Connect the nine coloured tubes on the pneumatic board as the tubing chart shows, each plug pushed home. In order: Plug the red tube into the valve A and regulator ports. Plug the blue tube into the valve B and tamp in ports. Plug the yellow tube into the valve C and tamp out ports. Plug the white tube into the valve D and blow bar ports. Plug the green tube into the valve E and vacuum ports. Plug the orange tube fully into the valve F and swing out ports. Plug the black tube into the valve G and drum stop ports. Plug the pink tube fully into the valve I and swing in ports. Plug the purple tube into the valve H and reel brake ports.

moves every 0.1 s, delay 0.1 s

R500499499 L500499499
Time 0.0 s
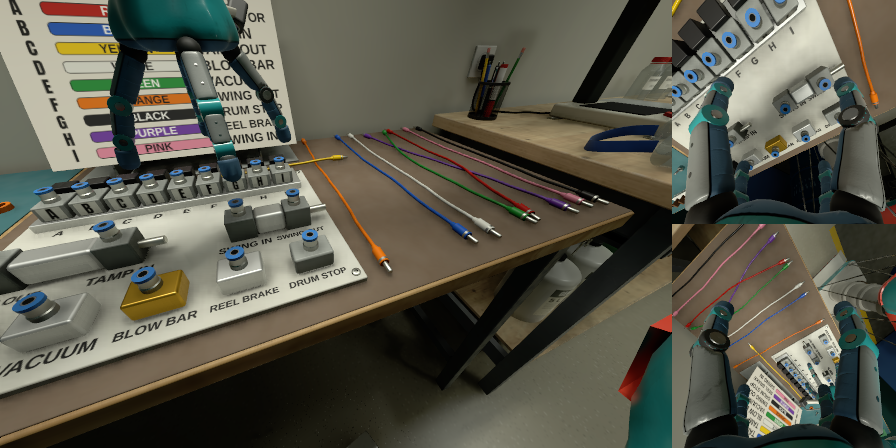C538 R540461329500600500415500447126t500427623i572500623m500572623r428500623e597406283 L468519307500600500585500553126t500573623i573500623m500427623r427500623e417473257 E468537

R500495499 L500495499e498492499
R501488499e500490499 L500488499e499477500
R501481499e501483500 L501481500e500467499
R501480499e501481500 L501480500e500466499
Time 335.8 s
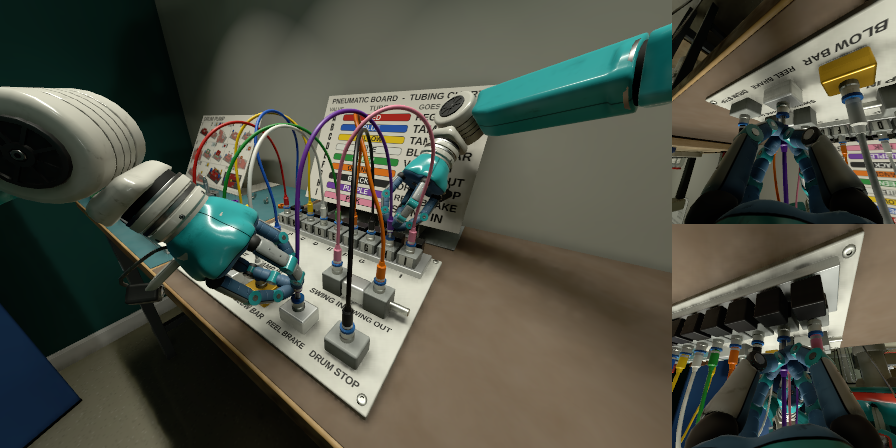C525 R526543340447577464494454411001t500499621i508500623m500514622r486500621e584485295 L484545303560576523424546546001t500501621i508500623m500486621r487500621e385515267 E500525

Rt500510494i481500488m500486492r514500493 Lt500490493i480500486m500516491r515500491
Rt500511493i479500486m500484491r516500491 Lt500489493i478500485m500518490r517500490
Rt500513491i477500484m500482489r518500489 Lt500488492i477500484m500519489r518500489
hold
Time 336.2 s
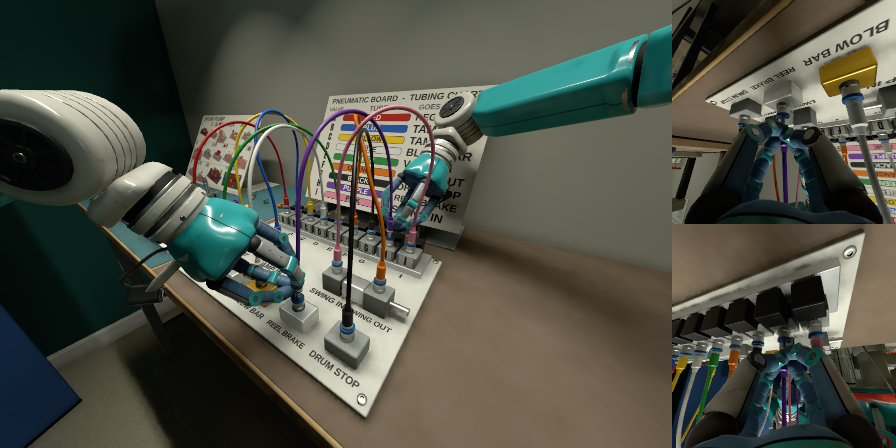C525 R526543340447577464494454411001t500499621i507500623m500514622r487500621e584485295 L484545303560576523424546546001t500501621i507500623m500486622r487500621e385515267 E500525

R501500500 L499501499t500489492
R502501500 L499502499
R502503500t500512492 L500504499
R502505500 L500506499
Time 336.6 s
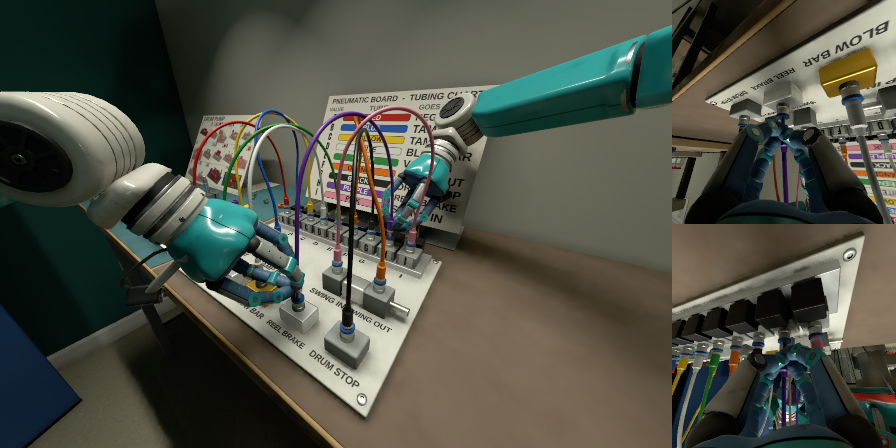C525 R526543340446576464494454411000t500500621i507500623m500514622r487500621e583485295 L484546303561576523424546546001t500500621i507500623m500486622r487500621e385515266 E500525

R501505499
L499504499
hold
hold
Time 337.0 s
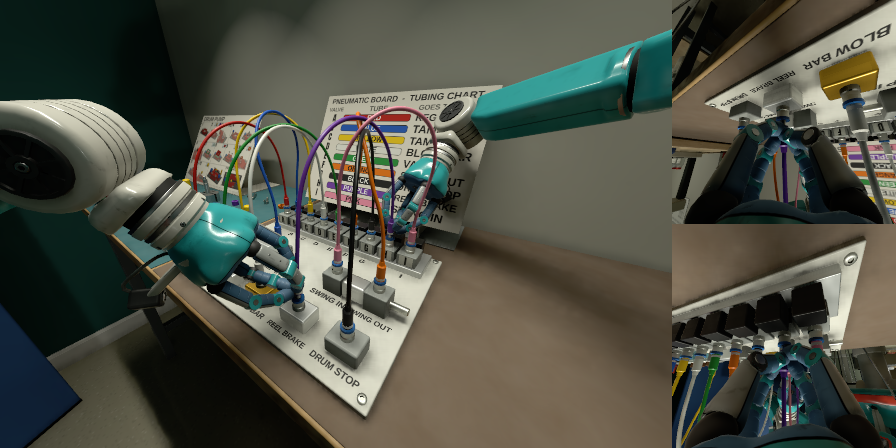C525 R526544341446576464494454411000t500500621i507500623m500514622r487500621e583486295 L484547303561576524424546546000t500500620i507500623m500486622r487500621e384515266 E500525

R501505499 L500506500
R501509500t500519485i468500472m500472479r527500480 L500510499t500482486i468500473m500529479r528500480
R501511500t500524477i461500460m500465468r535500469 L499513499t500477478i462500460m500536468r535500469
R502513499t500524477i461500459m500464468 L499515499t500476478i461500459m500537467r535500468
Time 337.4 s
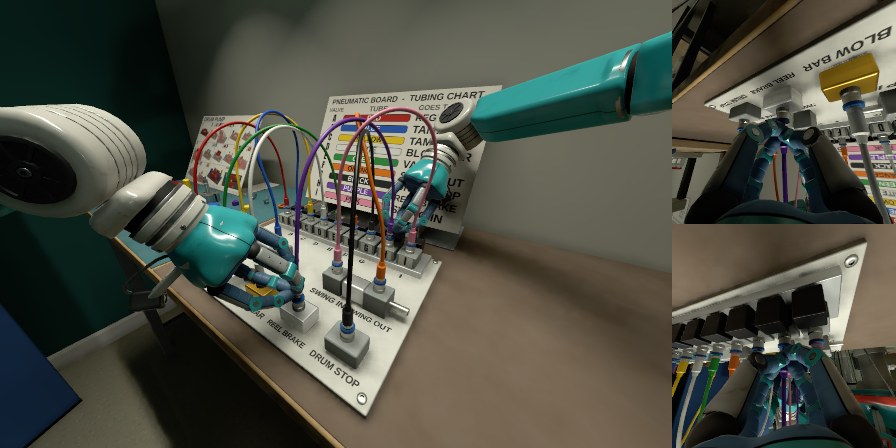C525 R526545341446576464494454411000t500501620i507500623m500514622r487500621e582487296 L484548303561575524425546547000t500500620i507500623m500486622r487500621e384516266 E500525

R502514499500499499500m500463467r535500468 L499514500
R502514499r534500469 L499514499
L500515499
R502513498 L501515500
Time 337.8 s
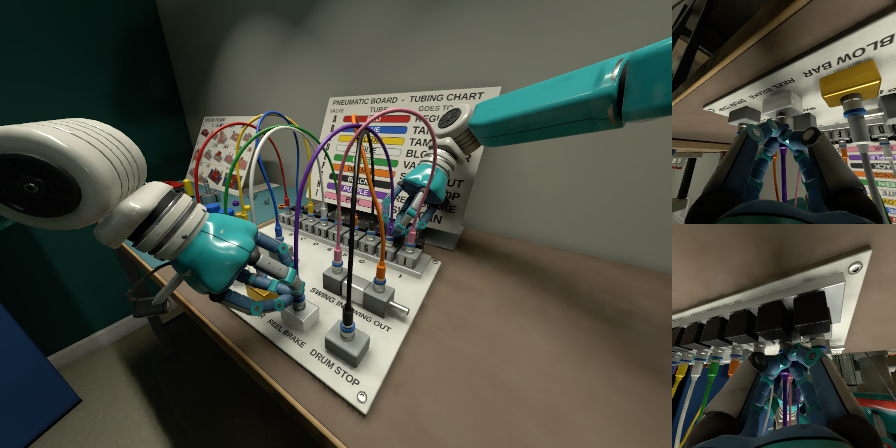C525 R526546342446577465494455411000t500502619i507500622m500515622r488500621e581488296 L484549304562574525425546547000t500499619i507500623m500485622r488500621e384517265 E500525

Lt500478479m500538466
R502513499 L500515500
hold
R502512499 L500514500
R502506499 L500508500
